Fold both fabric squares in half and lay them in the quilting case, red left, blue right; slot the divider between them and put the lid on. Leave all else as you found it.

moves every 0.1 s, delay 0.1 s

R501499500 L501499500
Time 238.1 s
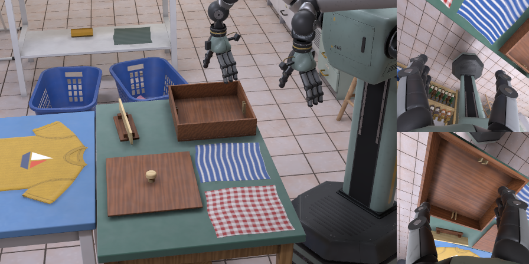C531 R515756782501600500561500420126t500425645i523574647m500574647r477574647e542670849 L578734698500600500440500580126t500576645i523426647m500426647r477426647e654654695

Li500498499r500498499
Li500490495r500490495
L502500500i500486493r500486493
Li500480489r500480489
Li500485491r500485491
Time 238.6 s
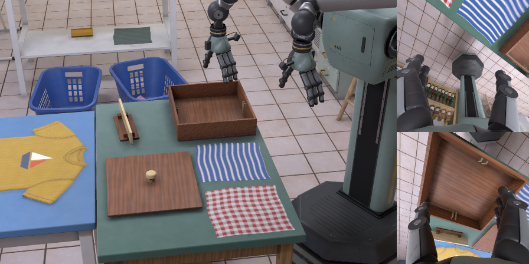C531 R515756782501600500561500420126t500425645i523574647m500574647r477574647e542670849 L578734698500600500440500580126t500576645i523418643m500426647r477418643e654654695

Li500487491r500487491
Li500491493r500491493
hold
hold
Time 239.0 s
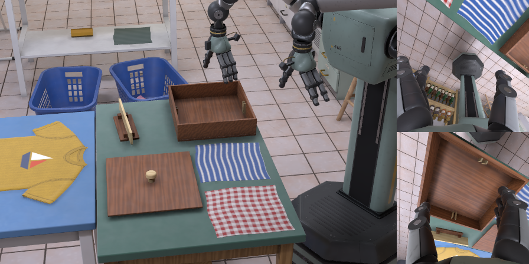C531 R515756782501600500561500420126t500425645i523574647m500574647r477574647e542670849 L578734698500600500440500580126t500576645i523400631m500426647r477400631e654654695

Ri500503499r500503499
Ri500511495r500511495
Ri500517491r500517491
Ri500519489r500519489
Ri500516489r500516489
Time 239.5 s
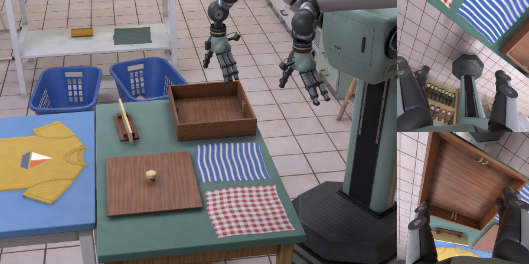C531 R515756782501600500561500420126t500425645i523583643m500574647r477583643e542670849 L578734698500600500440500580126t500576645i523399630m500426647r477399630e654654695

Ri500512491r500512491
Ri500508493r500508493
Ri500505496r500505496
hold
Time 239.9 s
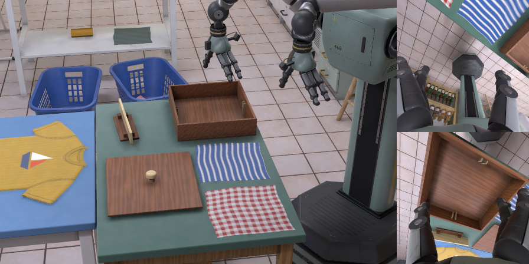C531 R515756782501600500561500420126t500424645i523600631m500574647r477600631e542670849 L578734698500600500440500580126t500576645i523399630m500426647r477399630e654654695

B501502499
B504507495
B509513491
B514520486
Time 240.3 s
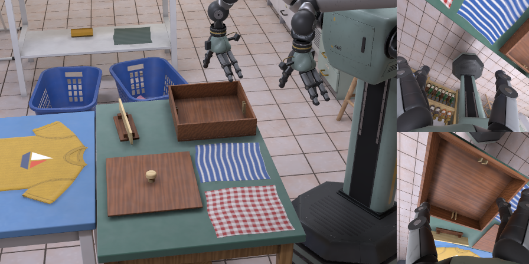C531 R515756782501600500560500420126t500424645i523603629m500574647r477603629e542670849 L577734698500600500440500580126t500576645i523399630m500426647r477399630e654654693

B519527482
B522533478
B526538474
B530542470
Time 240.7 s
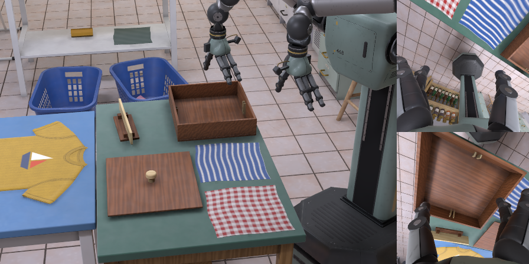C531 R515756775501600500556500417126t500424645i523603629m500574647r477603629e545670841 L572734689500600500445500583126t500576645i523399630m500426647r477399630e648654680

B533546467
B535550465
B537553464
B539555462
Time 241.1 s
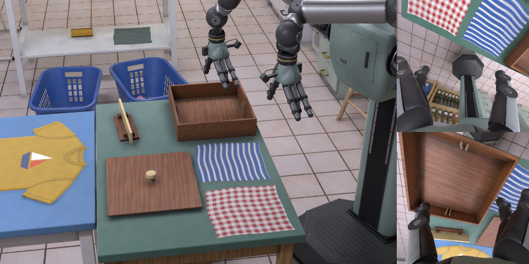C531 R513756766501600500547500412126t500424645i523603629m500574647r477603629e550670828 L562734674500600500453500588126t500576645i523399630m500426647r477399630e637654658

B540556460
B540557460
L501499501 B540557460
B539555461
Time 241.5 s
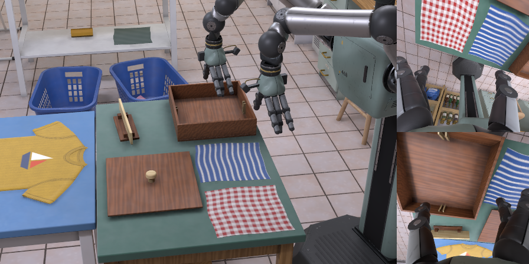C531 R510756754501600500536500407126t500424645i523603629m500574647r477603629e555670811 L547734656500600500464500593126t500576645i523399630m500426647r477399630e620654631

B538553463
B536551465
B535549466
B531545469
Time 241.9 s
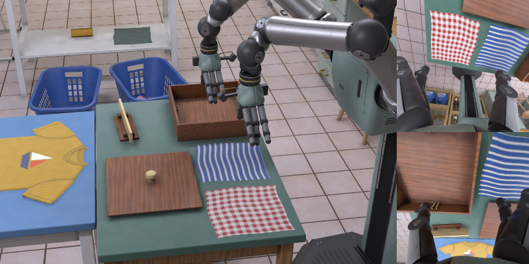C531 R506756742501600500525500403126t500424645i523603629m500574647r477603629e557670795 L532734641500600500475500597126t500576645i523399630m500426647r477399630e600654608

B528541472
B524535475
R502499501 B520528480
B516523484
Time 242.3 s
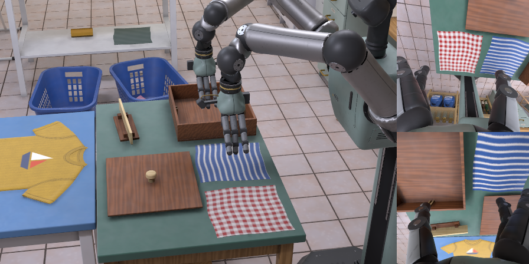C531 R502756734501600500517500401126t500424645i523603629m500574647r477603629e557670782 L518734631500600501484499599126t500576645i523399630m500426647r477399630e584654593

B512517488
B506510493
hold
hold
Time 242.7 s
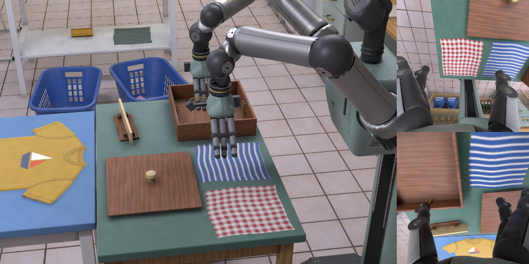C531 R500756731501600500513500401126t500424645i523603629m500574647r477603629e557670777 L512734627500600500487500599126t500576645i523399630m500426647r477399630e577654586

hold
hold
hold
hold
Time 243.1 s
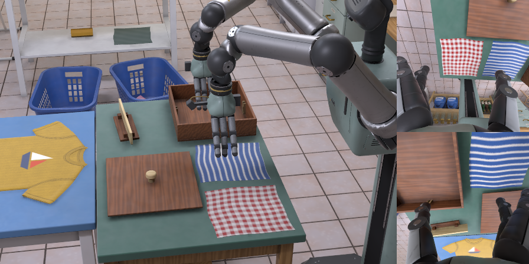C531 R500756731501600500513500401126t500424645i523603629m500574647r477603629e557670777 L513734628500600500487500599126t500576645i523399630m500426647r477399630e577654586

hold
hold
hold
hold
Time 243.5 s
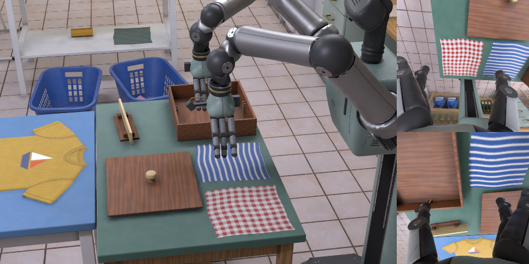C531 R500756731501600500513500401126t500424645i523603629m500574647r477603629e557670776 L513734628500600500487500599126t500576645i523399630m500426647r477399630e577654586

R507501489t500502500m500498500 L501508498t500498500m500502500
R514502478t500505500m500495500 L501516497t500495500m500506500
R519504466t500508500m500492500 L502520497500499500500t500492500m500509500
R524505458t500510500m500490500 L502520497t500490500m500510500
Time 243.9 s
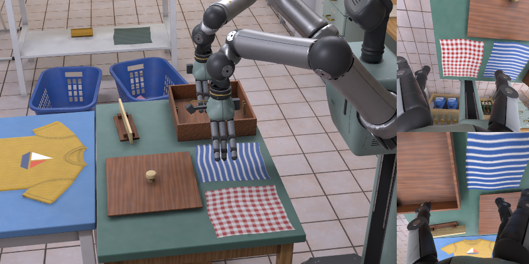C531 R503757727501600500513500401126t500427645i523603629m500571647r477603629e556670776 L513738627500600500487500599126t500573645i523399630m500429647r477399630e576655585

R527506454500499500500t500510500m500490500e490496480 L502521497t500490500m500510500
R527505454t500509500m500490500e489495477 L502520497t500491500m500510500
R528506454t500507499m500489499e487497475 L502520497500499500500t500493500m500510500
R528506454t500506499m500489499e487498472 L501520497t500494500m500511500
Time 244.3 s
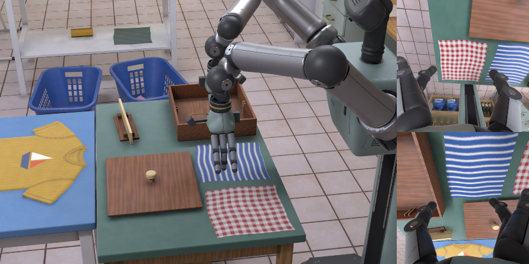C531 R513760707500600501514501401103t500438646i523603629m500559647r477603629e552668767 L513747626500600500487500599102t500562646i523399630m500442647r477399630e573659582

R527506454t500506500m500489500e487499469 L501521497t500494499m500511500
R527506454499499500500t500507500m500490500e488500467 L501521497t500493499m500511500
R527506455t500508500m500489500e489500465 L502521497500499501500t500492499m500511500
R528506454t500509500m500489500e489501461 L502520497t500492500m500511500
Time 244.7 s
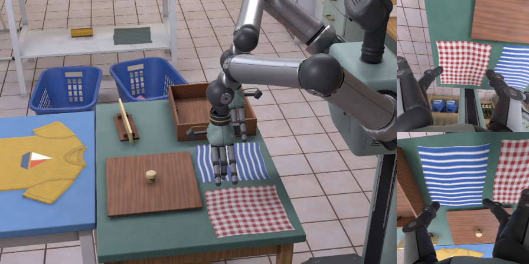C531 R525763687500600501514501401083t500445645i523603629m500545647r477603629e547667754 L513757625501600500486500599082t500555645i523399630m500455647r477399630e570664580

R528506454t500509500m500488500e491501459 L502520498t500491500m500512500
R528506454500499500500t500509500m500488500 L501520498t500491500m500512500
R527506454t500509500m500488500 L501519498500499500500t500491500m500512500
R527506455t500509500m500495500 L501515498t500491500m500505500
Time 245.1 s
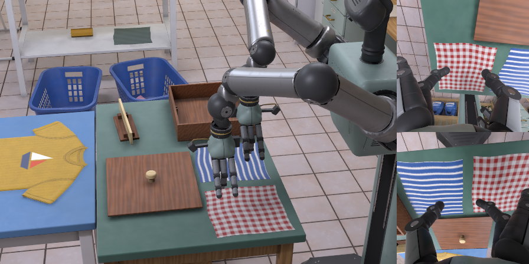C531 R537765666500600501515501401060t500454645i523603629m500532647r477603629e543667735 L513766624500600500485500599060t500546645i523399630m500468647r477399630e567668578

R527506455t500509500m500495500 L502509500t500490500m500505500
R527505455499499500500t500510500e504504455 Lt500489500
R527505457t500511499e508504457 Lt500488500
R525505460t500505500e509506459 Lt500497499i500499499m500506498r500499499
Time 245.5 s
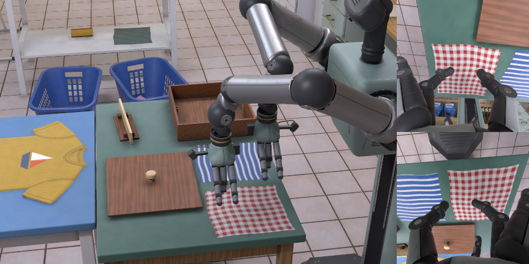C531 R548768646500600501516501401043t500464645i523603629m500524647r477603629e543669714 L513771623500600500484500599042t500535645i523399630m500476647r477399630e566670577

R520505469t500508498i500498502m500486496r500498502e507507468 Lt500488497i500501501m500520493r500501501
R514503478t500501500i500500501m500499500r500500501e505505479 Lt500498500i500499499m500499500r500499499
R507501491t500504500m500502501e502503491 L500499501t500496501m500494502
R502499499t500506499m500497499e500501499 Lt500499501
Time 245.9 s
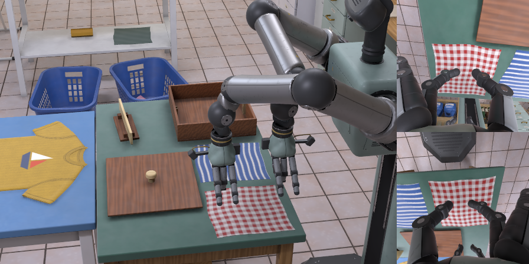C531 R556771631500600501516501401027t500472644i523602630m500517645r477602630e547671700 L513771623500600500484500599021t500526644i523399631m500487643r477399631e566670577

Rt500514496i500497503m500481493r500497503 Li500498498r500498498
Rt500501500i500501499m500503500r500501499
Rt500498502m500509503
Rt500495502m500513504
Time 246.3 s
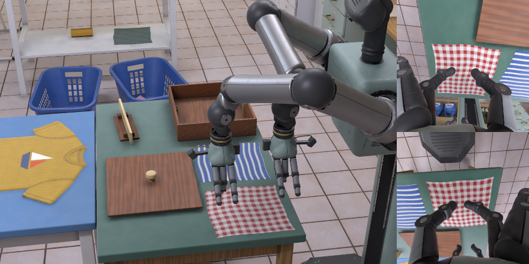C531 R557770630500600500516500401012t500480643i523600631m500510643r477600631e547671699 L513770623500600500484500599030t500525645i523399631m500478647r477399631e566670577

R501499502t500498501 L502499501
L502498502i500497497r500497497
hold
hold
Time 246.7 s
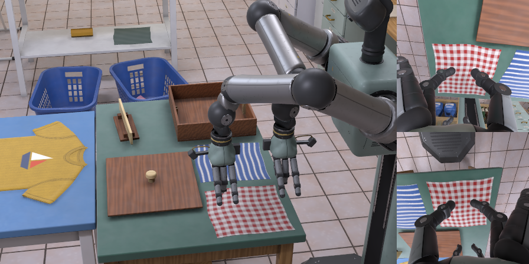C531 R557770630500600500516500401029t500476645i523602629m500522647r477602629e547671699 L513770623500600500484500599030t500525645i523399631m500478647r477399631e566670577

hold
R501505502 L501505502
R499516503 L500516504
R497528504 L499529506
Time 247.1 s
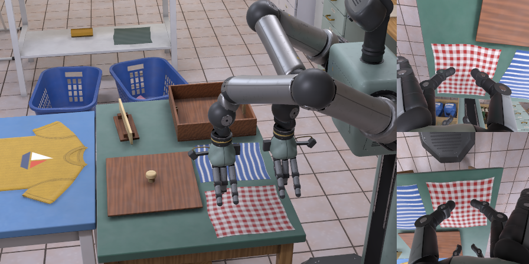C531 R557772631500600500516500401029t500476645i523603629m500523647r477603629e547672699 L513772623500600500484500599030t500525645i523399631m500478647r477399631e566671577

R496538505 L498539508501501500500
R496541505 L498541508
R497538505500501500500 L499539506
R499530504 L500531504
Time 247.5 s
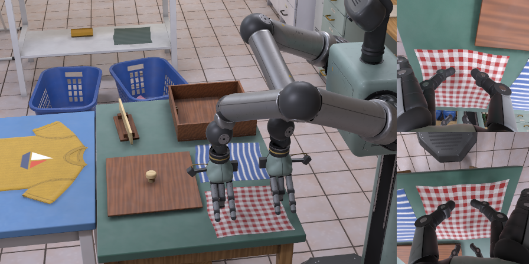C531 R555789632500600501516501401029t500476645i523603629m500523647r477603629e542681697 L512789626501600501485499599030t500525645i523399631m500477647r477399631e559680579

R501523502 L502524503
R501517501 L502517502
R500509501
L502509500t500498500i500499499m500505500r500499499
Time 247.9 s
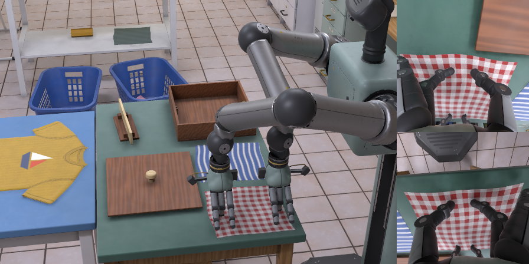C531 R555797633499600501515501401029t500475645i523603629m500522646r477603629e540687695 L512796627499600501485499599030t500524644i523399631m500476646r477399631e555685580

R499506501 L502506500t500492498i500501501m500514497r500501501
R500504501t500502500m500497500 L502505500t500486496i500504503m500523493r500504503
R500503502t500505499i500497503m500492498r500497503 L502504499t500484495i500506505m500524491r500506505
R500502502t500509498i500494505m500486496r500494505 L502502497t500488497i500507505m500511496r500507505
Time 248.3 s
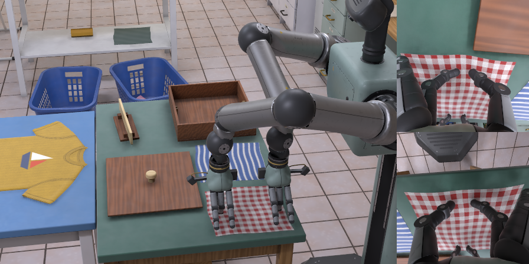C531 R554797633500600501515501401029t500476644i523602629m500522646r477602629e540688695 L512796628499600502485498599009t500518642i523403634m500491641r477403634e555686580

Ri500494505r500494505 Lt500511504i500494495m500482507r500494495
Rt500497501i500502498m500507502r500502498 Lt500516505i500493494r500493494
Rt500494502i500505496r500505496 Lt500519505i500492493r500492493
Rt500493502 Lt500518504m500488503
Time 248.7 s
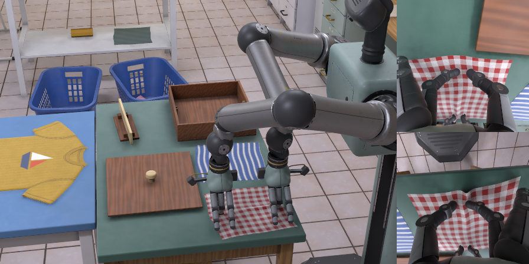C531 R554797633500600501515501401018t500480643i523599632m500516644r477599632e540688695 L512796627500600501485499599014t500518643i523400631m500486644r477400631e556685579

Rt500493503m500505502 Lt500516504m500489503
Rm500505502 Lt500514504m500489503
Rt500493502m500505502 Lt500514504m500489503
R500502502 Lm500489503
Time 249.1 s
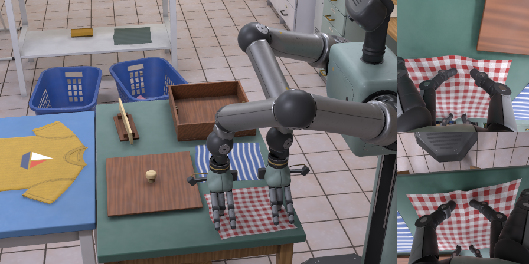C531 R554797633500600501515501401026t500477644i523603629m500521646r477603629e540688695 L512795627500600501485499599025t500524644i523397629m500481645r477397629e556685579

Rt500493502m500505502 L501504502t500513503m500489503
hold
Rt500500501m500500501 L501504502t500502502m500498502
Rt500504500m500496500 L501503502t500496501m500503501
Rt500505500 Lt500495500
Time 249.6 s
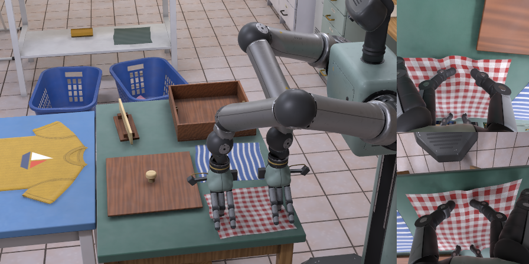C531 R554797633500600501515501401027t500476645i523603629m500521646r477603629e540688695 L512795627500600501485499599027t500524645i523397629m500479646r477397629e556685579

Rt500505500m500495500 L501503501t500494500m500504500
Rt500502500 Lt500494500m500501500
Rt500499500m500495500 L501502501t500494500
Rm500495500 Lt500494500
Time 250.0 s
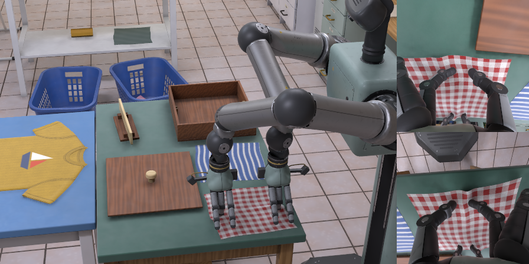C531 R554797633500600501515501401022t500479645i523603629m500518646r477603629e540688695 L512795627500600501485499599022t500519645i523397629m500479647r477397629e556685580

Rm500495500 Lt500494499
Rm500495500 Lt500493499
Rm500495500 L502503499
Rm500495500 Lt500495500
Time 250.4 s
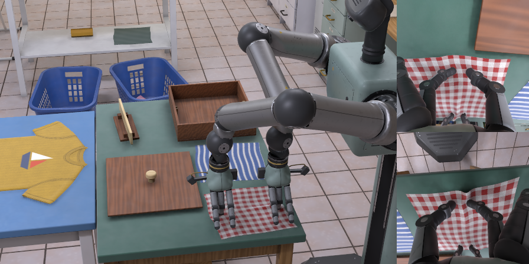C531 R554797633500600501515501401020t500477645i523603629m500515647r477603629e540688695 L512795627500600501485499599017t500514645i523397629m500479646r477397629e556685580

Rm500495500 Lt500495500m500499500
Rm500495500 Lt500495500
Rm500495500 Lt500495500
Rt500503499m500496498 Lt500495500
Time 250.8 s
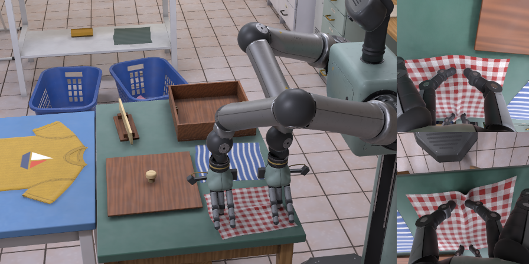C531 R554797633500600501515501401016t500477645i523603629m500511647r477603629e540688695 L512795628499600501485499599013t500510645i523397629m500479646r477397629e556685579

Rt500516494i500498502m500478488r500498502 Lt500495500
Rt500527488i500495505m500464476r500495505 Lt500494500
Rt500530484i500493506m500464471r500493506 Lt500496498m500505499
Rt500528486i500493506m500468475r500493506 Lt500484491i500504504m500524490r500504504
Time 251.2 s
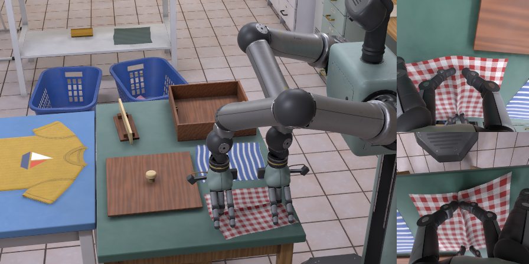C531 R554797633500600501515501401000t500483643i523601631m500500642r477601631e540688695 L512795628500600502485498599010t500506646i523397629m500479646r477397629e556685579

R501502500i500494505r500494505 Lt500474483i500506505m500539479r500506505
Ri500493505r500493505 Lt500472480i500506505m500540474r500506505
R501502500 Lt500473481i500506505r500506505
L501502500i500506505m500536476r500506505
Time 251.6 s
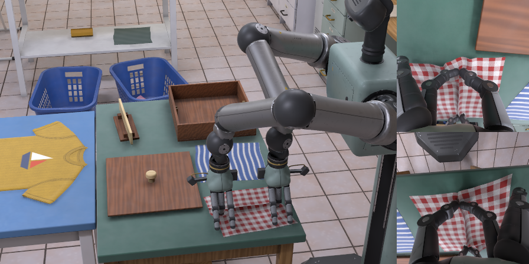C531 R554797633500600501515501401000t500483643i523593637m500500642r477593637e540688695 L512796627500600501485499599000t500499642i523403633m500489643r477403633e556685579

Ri500496502r500496502 Li500507505m500536477r500507505
Ri500496502r500496502 L501502500i500506504r500506504
Ri500496502r500496502 Lm500537476
R501503500i500495503r500495503 L501503500i500505503r500505503
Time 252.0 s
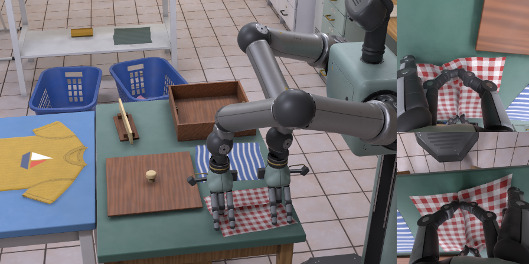C531 R554797633500600501515501401000t500483643i523586641m500500642r477586641e540688695 L512796627500600501485499599000t500498641i523410639m500488643r477410639e556686579

Ri500495503r500495503 Li500505503r500505503
Li500505503r500505503
Ri500498501r500498501 Li500504502r500504502
hold
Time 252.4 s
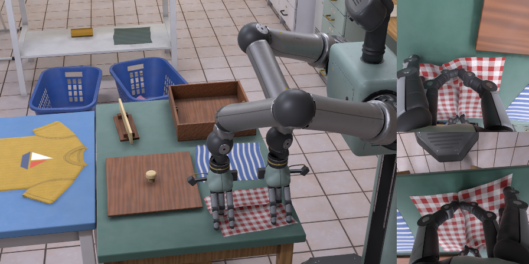C531 R554797633500600501515501401000t500484643i523581644m500500642r477581644e540688695 L512796627500600501485499599000t500498641i523416643m500488644r477416643e555686580

Li500502501r500502501
Li500502501r500502501
Ri500499500r500499500 Li500502501r500502501
hold
Ri500499500r500499500 Li500502501r500502501
Ri500497501r500498501
hold
Rr500498501
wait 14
L501497500t500477484m500537476r500501500
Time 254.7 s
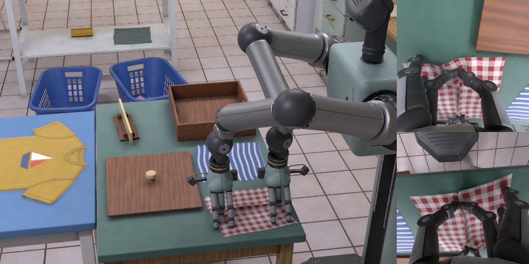C531 R554797633500600501515501401000t500483643i523579645m500500642r477579645e540688695 L512796627500600501485499599000t500498641i523420645m500488644r477419644e555686580

L501491499t500488491i500494497m500528485r500495497e502501495
L501487498t500509500i500484490m500507497r500487492e503502492
L501488497t500522503i500484490m500491502r500483490e503501492
L501491496501501500500t500523503i500488491m500488503r500485489
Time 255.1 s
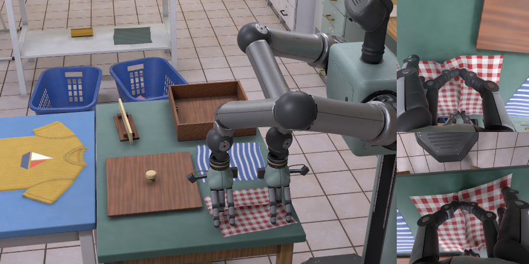C531 R554797633500600501515501401000t500483643i523578645m500500641r477579645e540688695 L512792627500600501485499599000t500503642i523411639m500489644r477412640e556686578

L502496494i500490492r500488491
L502498494i500493494r500493494
L501499493t500505500
L501499494
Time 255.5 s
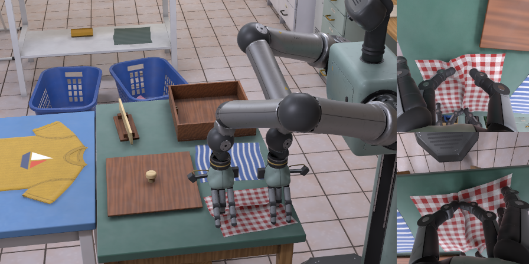C531 R554797633500600501515501401000t500483643i523578645m500500641r477579645e540688695 L513791624500600502486498599028t500523645i523399630m500478647r477398630e558685575

L501500495501499500500r500498498
L501500498
L501500500500500500500
hold
